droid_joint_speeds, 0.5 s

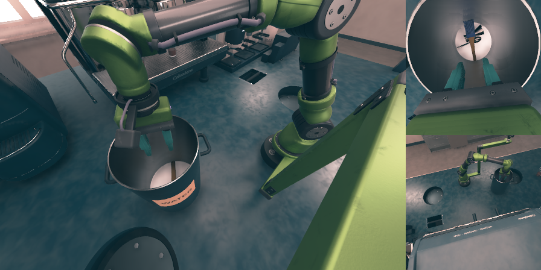R joints -41 26 24 74 -35 97 61, 237 402 250, -7 6 -100, 46 89 2, 43. Camera 33 449 538, 43 -42 -80, -70 -72 0

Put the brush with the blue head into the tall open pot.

[0.03, -0.39, 0.01, -0.02, 0.01, 0.09, -0.08, 0.21]
